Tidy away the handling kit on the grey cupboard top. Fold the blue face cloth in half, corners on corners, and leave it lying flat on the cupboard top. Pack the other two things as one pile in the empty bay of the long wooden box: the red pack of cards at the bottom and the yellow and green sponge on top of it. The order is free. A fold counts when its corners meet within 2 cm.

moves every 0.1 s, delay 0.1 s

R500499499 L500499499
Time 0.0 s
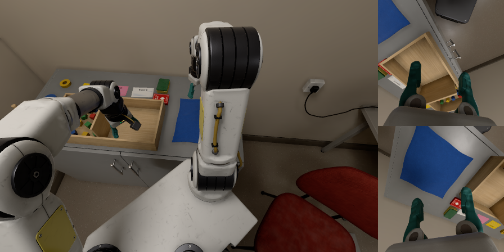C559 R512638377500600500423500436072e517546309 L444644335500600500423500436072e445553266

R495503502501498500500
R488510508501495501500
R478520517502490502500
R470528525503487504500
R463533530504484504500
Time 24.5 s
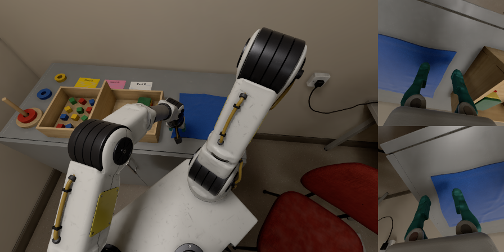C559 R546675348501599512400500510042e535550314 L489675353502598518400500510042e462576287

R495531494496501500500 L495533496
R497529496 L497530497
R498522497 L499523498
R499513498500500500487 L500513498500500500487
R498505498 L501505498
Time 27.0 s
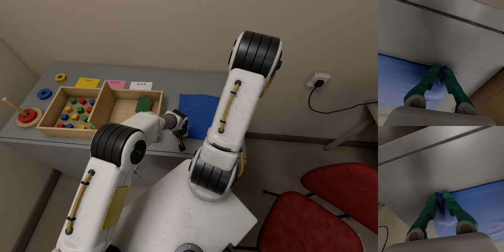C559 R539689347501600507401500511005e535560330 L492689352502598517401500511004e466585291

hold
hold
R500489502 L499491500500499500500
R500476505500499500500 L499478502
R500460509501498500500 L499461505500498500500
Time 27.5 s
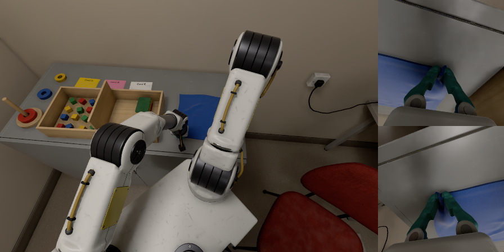C559 R539688347500600507401500511004e535559329 L492688352502598517401500511004e466584290

R501450510501497500500 L500450506500497500500
R502444512501497500500 L500443507501496500500
R502442513501497500500 L501441507501496500500
R502441513501497500500 L501441507503497499500
R501440513502496499500 L501441508505497498500
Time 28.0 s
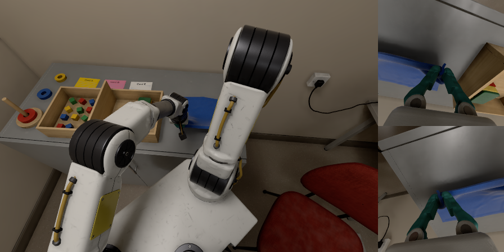C559 R540666352500600509400500507004e527546309 L492666355501598519400500506004e463573285

R501440513502496499500 L500440508507497497500
R501440513502497499500 L501440507507497497500
R502442512502497500500 L501442507507497497500
R502446512502497500500 L501446507506497498500
R501456509 L500457506505498498500
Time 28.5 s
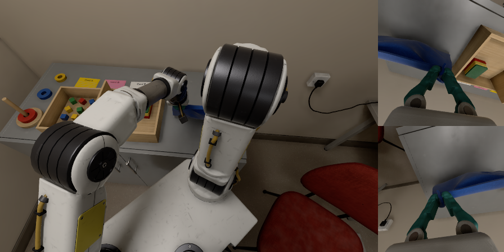C559 R540635359501599512400501501004e517542289 L493635359505595529400505501004e460560275

R500467507501498500500 L500468504503498499500
R500481503 L499483502
L499493500501499500500
L499499499
hold
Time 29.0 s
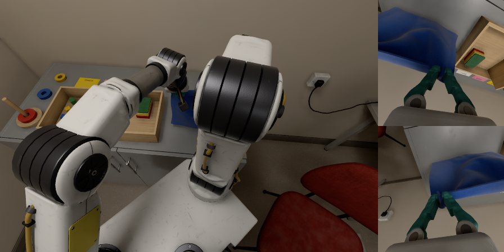C559 R541624362501599513400501499004e515542286 L493625361505594533400506499004e460559273

hold
hold
hold
hold
hold
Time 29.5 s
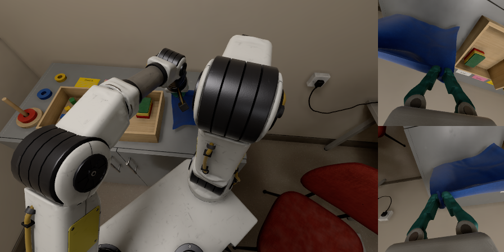C559 R541624362501599513400501499004e515542286 L493624361505594533400506499004e460559273

hold
R500507507499500500500 L500507506
R500516515 L500516515
R500526525498500500500 L499527525
R499532529498500501500 L499533531502500500500
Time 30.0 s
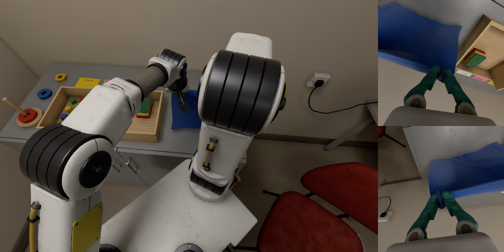C559 R541627365501599512400501499004e518542291 L493627364505594533400506499004e461561276

R499535531 L498537533504500500500
R499536531 L499538532506501499500
R500537530 L499538531507501498500
R499538529e518519541 L499538530508500498500
R499539528 L499539530508500498500
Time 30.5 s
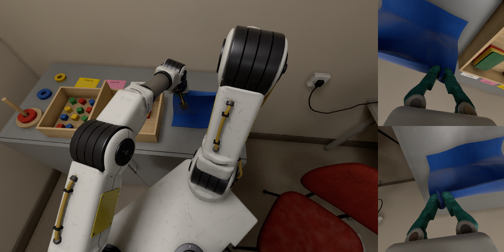C559 R540646380499600509400499499004e527549315 L493646380506592538400507500004e463581289

R500539527 L499540528508500499500
R500541516 L499542515503500500500
R500542502 L500544499497500501500
R500541485 L500541483490500502500
R500536474 L500536473487500503500
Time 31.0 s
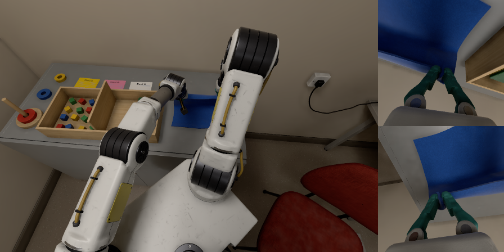C559 R540666388499600510400499499004e532559328 L493667387506591541400507499004e465599294

R501527472 L500526472488500504500
R501518476 L500518477490500503500
R500509486 L500509486
L499503493
R500500498 L499499497499500500500
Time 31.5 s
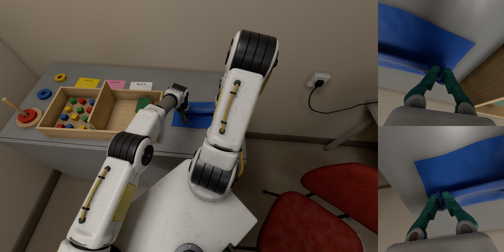C559 R540677379500599511400500499004e533560330 L493677379502596526400503499004e466601295

hold
hold
hold
hold
hold
R499499490500501499500 L497500492498502501500
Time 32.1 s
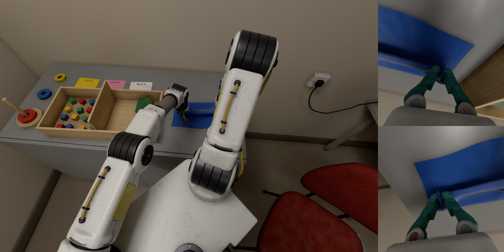C559 R540677379500599510400500499004e533560330 L493677378502597525400503499004e466601295

R498501481500503499500 L495502486496504502500
R497501475500504500500 L494502482494505503500
R498501476500504500500 L495501483494504502500
R499500484 L496500488
L498500494
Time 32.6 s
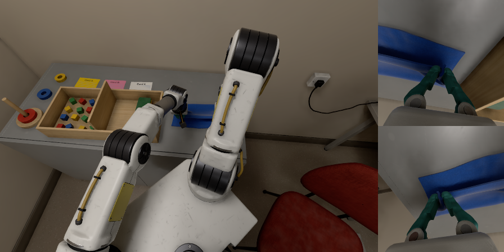C559 R539678370500599510400500504004e532558327 L491678373501598518400500504004e465598294

hold
R501499499 L499499499500500501500
hold
hold
R501499499500500500540 L499499499500500500540
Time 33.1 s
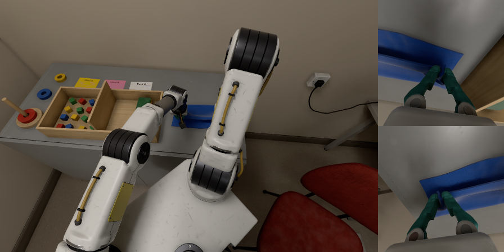C559 R539678370500599510400500504004e532557327 L491678372501598517400500505004e465597294

R501499499500500500540 L499499499500500500540
R501499499500500500540 L499499499500500500540
R500499499500500499540 L499499498501500500540
R500499499500500499540 L499499498501500500540
R499499499500500500531 L500499499500500500524
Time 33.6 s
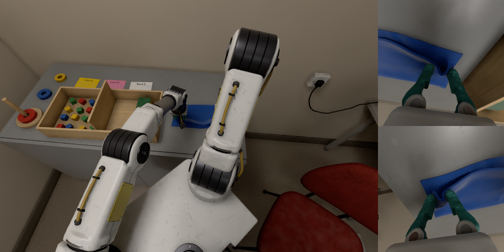C559 R539678370501600510400500504031e532557327 L491679372501598518400500505039e465597294

L500499499
L501499499500500500500
hold
R500498499
hold
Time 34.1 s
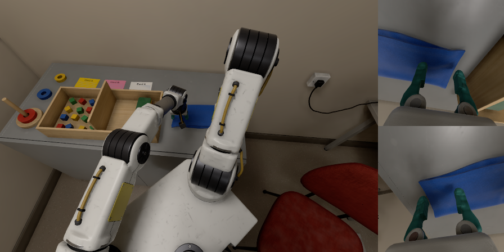C559 R539678370501600510400500504050e532557327 L491679372501598518400500505050e465597294

hold
R501493498500500500507 L498492498501500500506
R503481497 L497481496
R505466495499500500510 L494465495501500499516
R506453493498500500500 L492452493502500498500
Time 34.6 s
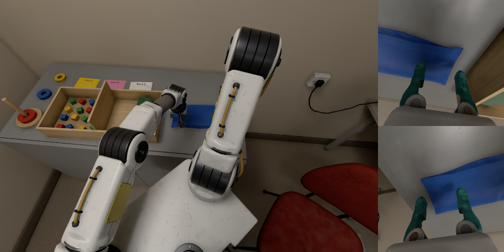C559 R540674369501600510400500504061e532556325 L490674371501598518400500505063e465594293

R507451493498500500505 L492451493502500498506
R506458494498500500500 L494458494501500498500
R504473495498500500500 L496473496
R502487498 L498486498500500499500
hold
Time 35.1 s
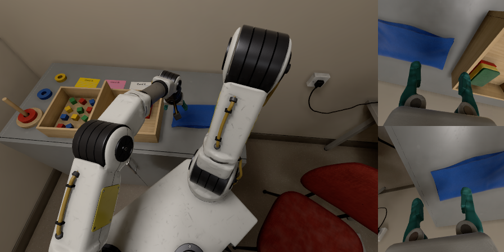C559 R543656367501600507400500504072e528547311 L487656370504598521400503505072e461579289

hold
hold
L499499498
hold
R500499498
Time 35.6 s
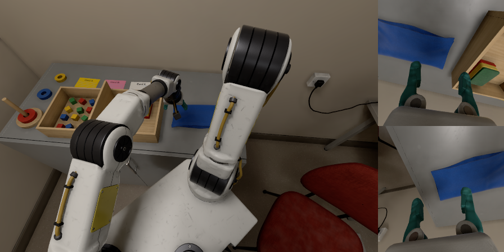C559 R543656367501600507400500504072e527547311 L487656370504598521400503505072e460578289

hold
hold
hold
hold
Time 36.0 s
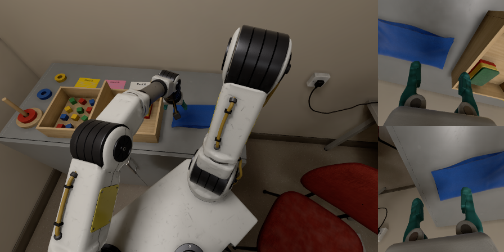C559 R543656367501600507400500504072e527547311 L487656370504598521400503505072e460578289

R499499498
done
